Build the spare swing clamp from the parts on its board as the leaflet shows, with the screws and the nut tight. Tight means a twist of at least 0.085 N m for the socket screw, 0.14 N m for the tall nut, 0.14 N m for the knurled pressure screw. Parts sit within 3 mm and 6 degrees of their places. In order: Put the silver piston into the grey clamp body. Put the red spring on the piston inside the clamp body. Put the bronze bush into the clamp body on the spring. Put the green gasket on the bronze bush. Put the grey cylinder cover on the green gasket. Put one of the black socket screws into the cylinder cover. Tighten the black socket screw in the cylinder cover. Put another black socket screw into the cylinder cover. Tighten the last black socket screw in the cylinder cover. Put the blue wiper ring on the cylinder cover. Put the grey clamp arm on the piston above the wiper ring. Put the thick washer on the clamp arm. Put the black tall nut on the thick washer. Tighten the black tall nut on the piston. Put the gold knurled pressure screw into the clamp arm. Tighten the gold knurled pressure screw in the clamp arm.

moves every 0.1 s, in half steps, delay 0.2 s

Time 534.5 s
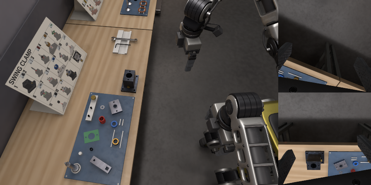C560 R540647376500600500510500401110e592583425 L556656301500600500510500401110e565618231

hold
R500504500 L500504500
R500516500e500516500 L500516500e500516500
R500534500e500534500 L500534500e500534500
R500546500e500544500 L500546500e500544500
R500552500e498546502 L500552500e500548498
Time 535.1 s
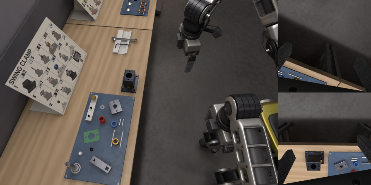C560 R540652376500600500510500401110e592587425 L556660301500600500510500401110e565621231

R500546500e498542502 L500546500e500544498
R500538500e500538500 L500538500e500538500
R500536500e502538498 L500536500e500538500
R500540500e500540500 L500540500e500542500
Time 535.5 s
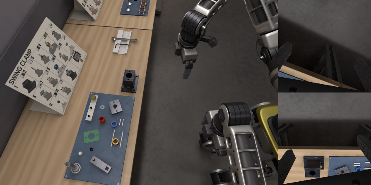C560 R540662376500600500510500401110e592596425 L556670301500600500510500401110e565631231

R498538500e500538500 L500540500e500540500
R500532500e502536500 L500532500e500534500
R500518500e504530499 L500518500e500524502
hold
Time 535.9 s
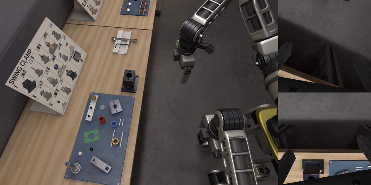C560 R540670376500600500510500401110e592605425 L556679301500600500510500401110e565640231

hold
hold
hold
hold
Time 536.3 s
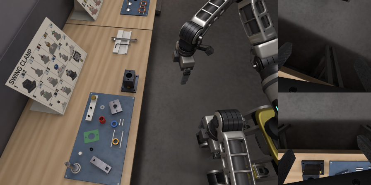C560 R540671376500600500510500401110e592607425 L556679301500600500510500401110e565641231

R518502529500510500500 L501478482500490500500e513466482
R538500558500520500500 L499454464500480500500e527436464
R550498576500524500500 L501436454500472500500e537432457
R551500580500526500500 L499430447500468500500e542436458
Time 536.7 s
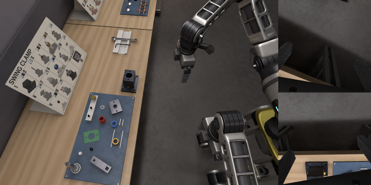C560 R544671382500600500503500400110e598610430 L556674297500600500518500402110e568634227

R543502569500524500500 L498426443500466500500e546442460
R533502551500518498500 L498426443500466500500e550444463
R518500529 L498428443500466500500e551444469
R506500511502502498500 L498430445500468500500e552446475
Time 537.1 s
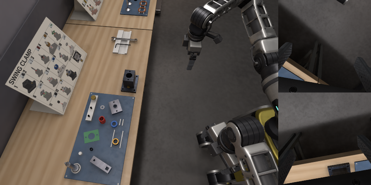C560 R553671397500600499486499401110e610628441 L556658285500600500542500409110e578621218

L500444456500476498500e543460484
L500460470500482500500e530474490
L498480484498490500500e517484496
L499494496
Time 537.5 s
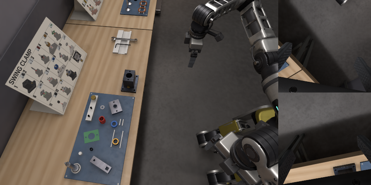C560 R554671398500600500485500401110e610630442 L556645275500600501559501419110e588612214

hold
hold
hold
B506500494
B517500482
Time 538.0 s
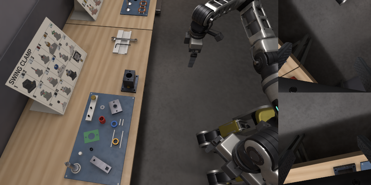C560 R554671398500600500485500401110e610630442 L556645274500600500560500420110e588611214

B529499469
B539498458
R500502502 L498500502 B548498449
B556498442
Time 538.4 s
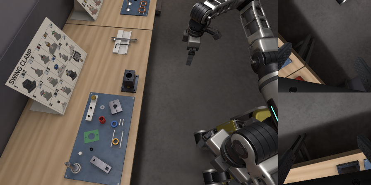C560 R551671403500600500478500402110e610630443 L544645280500600500554500416110e568611218

R500502500500502500500 B561497436
B563496433
B563495432
L502500502 B562496434
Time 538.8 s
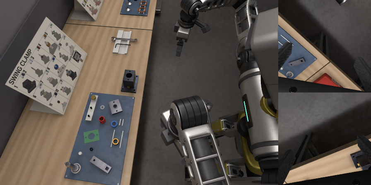C560 R543671418500600500460500408110e608631447 L514645297500600500538500407110e524611233

B558497438
B552497444
R502498500 B544497452
B535498462
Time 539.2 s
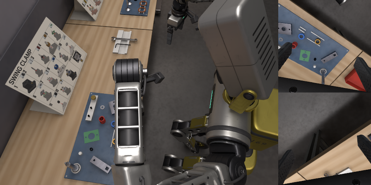C560 R538671435500600500442500418110e608631450 L485645323500600500519500402110e484611257

B524500474
R500498498 B513500487
R498498498 L501498494
R500500498500498500500
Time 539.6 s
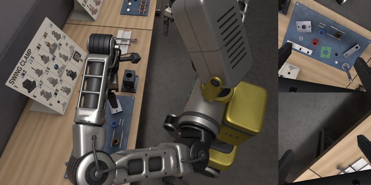C560 R537671445500600500434500425110e608630452 L473645339500600499508499400110e468611271

hold
hold
L500502502
hold
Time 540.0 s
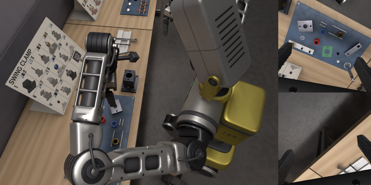C560 R537671445500600500435500424110e608630452 L473644338500600500508500400110e469611270

hold
hold
L484512482500496500493
L465526463500490500481
L449538446500486500500
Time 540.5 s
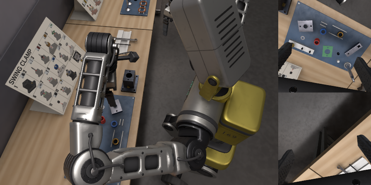C560 R537671445500600500435500424110e608630452 L472646337500600500510500400103e468612268

L438544437500484500488
L435548430500484500500
L436550428500484500488e513540437
L435550430500482500500e516536444
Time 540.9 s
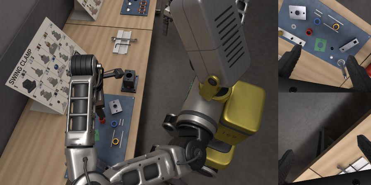C560 R537671445500600500435500424110e608630452 L459655324500600500521500402079e468621255

L433548432500482502488e515536452
L433548430498484502500e514536460
L433548430500484500488e516534462
L435550430500482500500e517530466
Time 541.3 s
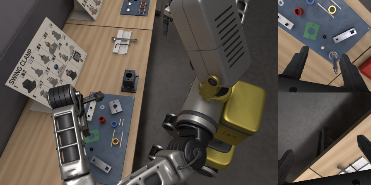C560 R537671445500600500435500424110e608630452 L444666308500600500534500406055e472630244

L435548430500482502489
L435548432500484502500
L438548437500484500493
L460548456500486500500
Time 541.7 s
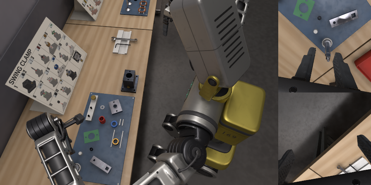C560 R537671445500600500435500424110e608630452 L430677293500600500546500411032e475636238

L481544479500490502500
L493526493498494502500
hold
hold
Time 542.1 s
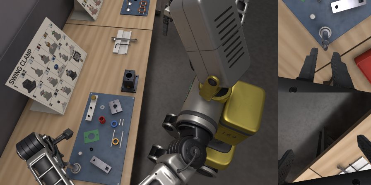C560 R537671445500600500435500424110e608630452 L424686286500600500553500415025e476639236

hold
hold
L500520500
L502538498502500500500
L502546498
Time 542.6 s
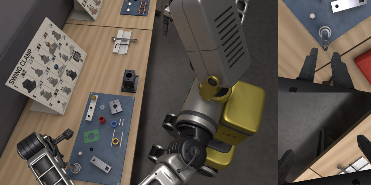C560 R537671445500600500435500424110e608630452 L424686286500600500553500415025e476640236

L500544500
L500536500
L500526500
L500514500
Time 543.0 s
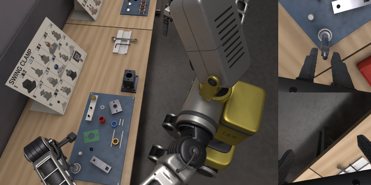C560 R537671445500600500435500424110e608630452 L424696286500600500553500415025e476642236

L500506500
hold
hold
L500500500500500500475
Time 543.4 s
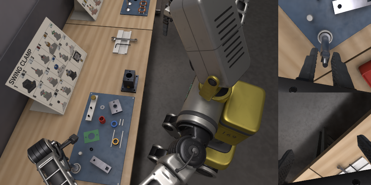C560 R537671445500600500435500424110e608630452 L424699286500600500553500415025e476643236

hold
hold
hold
hold
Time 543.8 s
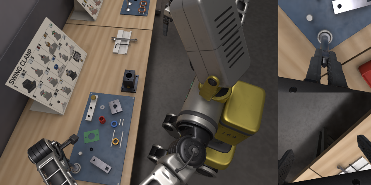C560 R537671445500600500435500424110e608630452 L424699286500600500553500415012e476643235

hold
L500486500
L500472500
L500458502
L500450500e497480506
L500448500
L500454500
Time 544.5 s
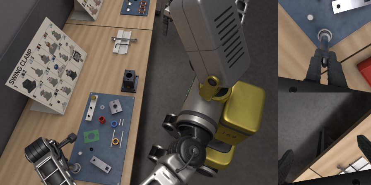C560 R537671445500600500435500424110e608630452 L424692286500600500553500415012e476640236

L500474500
hold
hold
L513496524500504500500
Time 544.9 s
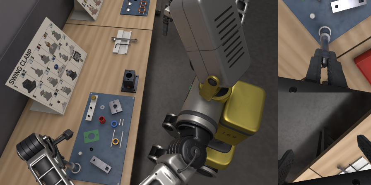C560 R537671445500600500435500424110e608630452 L424685286500600500553500415012e476639236

L525492550500508500500
L538488574500512500500
L548486590500516500500
L553486598500518500500
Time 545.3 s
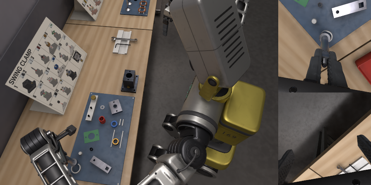C560 R537671445500600500435500424110e608630452 L428684293500600500549500413012e474637239

L552486602500518500500e470474554
L552486602500518500500e469472564
L552484600500520500500e472472567
L552486600502520498500
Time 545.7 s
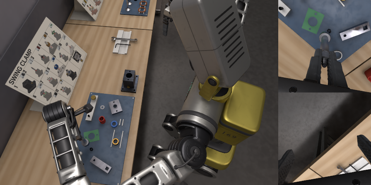C560 R537671445500600500435500424110e608630452 L439681315500600500537500407012e467632251

L550484600502518500500
L552484600500518500500
L552486600500518500500
L552486602502518500500e493480594
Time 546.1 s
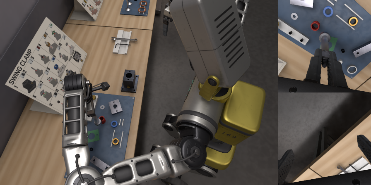C560 R537671445500600500435500424110e608630452 L451678338500600500523500403012e461628269

L552486600502518500500e500480597
L552484600500518500500e506484600
L552484600500520500500e514488601
L552486600502520500500e522490600
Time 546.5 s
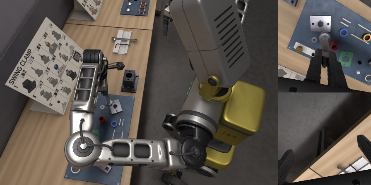C560 R537671445500600500435500424110e608630452 L462676360500600500509500400012e461624291

L552486600502518500500e530492599
L552484600502518500500e538494600
L549488596500518500500e545498595
L538502574500516500500
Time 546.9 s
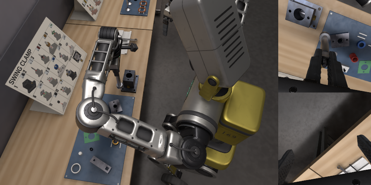C560 R537671445500600500435500424110e608630452 L474673383501600500494500400012e468622314

L525512550502512500500
L511510524502506500500
L503502507
hold
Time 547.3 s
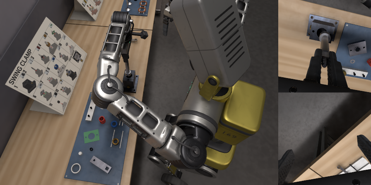C560 R537671445500600500435500424110e608630452 L482674398501600500484501401012e474624326

hold
L498514502500498500500
L497528504500496500500
L500528502
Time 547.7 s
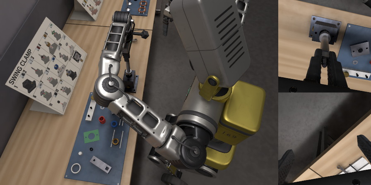C560 R537671445500600500435500424110e608630452 L481675398501600501484501401012e473625326

L500520500
L500516500
L500512500
L500508500
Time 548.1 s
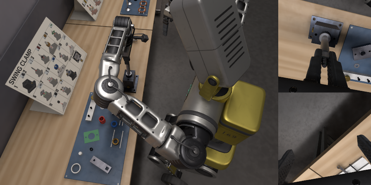C560 R537671445500600500435500424110e608630452 L481680398501600500486501401012e473627326

hold
hold
hold
L500522500
L500544500
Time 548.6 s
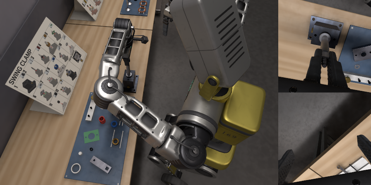C560 R537671445500600500435500424110e608630452 L481682398501600500485501401012e472628326

L500552500
L500548500
L500536500
L500524500
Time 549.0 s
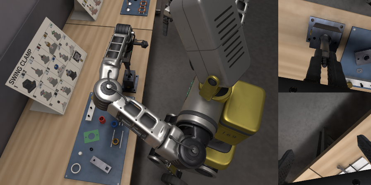C560 R537671445500600500435500424110e608630452 L481691398501600501485501401012e471633327

hold
hold
hold
L500500500500500500514
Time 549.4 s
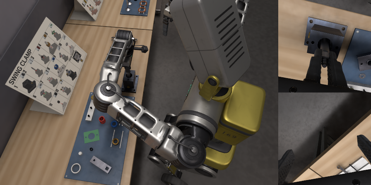C560 R537671445500600500435500424110e608630452 L481696398501600501485501401012e471635327

hold
hold
hold
L500490500
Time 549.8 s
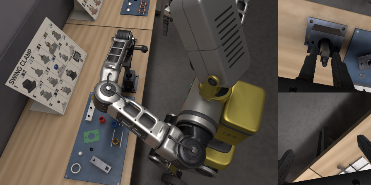C560 R537671445500600500435500424110e608630452 L481696398501600501485501401026e471635327

L500470500
L500456500
L500452500
L500464500498500502500
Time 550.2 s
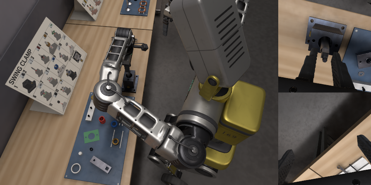C560 R537671445500600500435500424110e608630452 L481690398501600501485501401026e471632327

L500484500
hold
hold
hold
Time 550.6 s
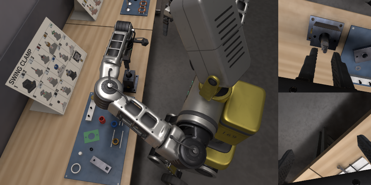C560 R537671445500600500435500424110e608630452 L481685398500600500485500401026e472630327

L486490474500498500503
L468482445500498500505
L454498425
L451524416e460502415
L450540414
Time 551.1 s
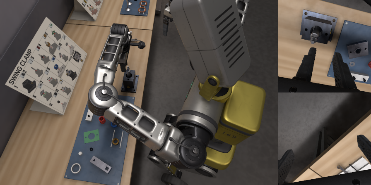C560 R537671445500600500435500424110e608630452 L475684388500600500486500401031e466628316

L450542414500500500505
L450544414
L450544414
L450544414
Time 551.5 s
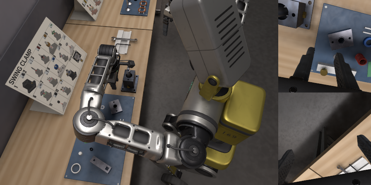C560 R537671445500600500435500424110e608630452 L464693369500600500486500401036e459632297

L450542414500500500505
L452542414e501516423
L455544421
L467544447
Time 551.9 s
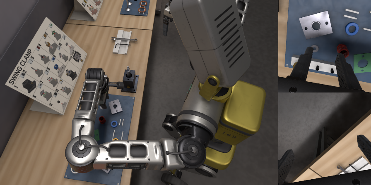C560 R537671445500600500435500424110e608630452 L453703350500600501486501401041e458637278

L484544473
L495526491498500500500
L498508498
L500500500
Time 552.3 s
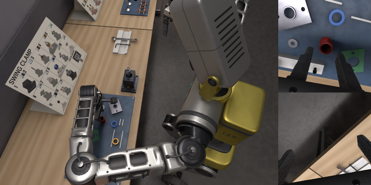C560 R537671445500600500435500424110e608630452 L449711342500600500486500401041e458641272

hold
L500502500
L502516500
L502530498
L502530498
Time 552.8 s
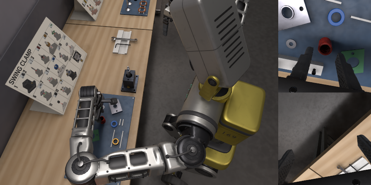C560 R537671445500600500435500424110e608630452 L449713342500600500486500401041e458642272

L500522500
L500512500
hold
hold
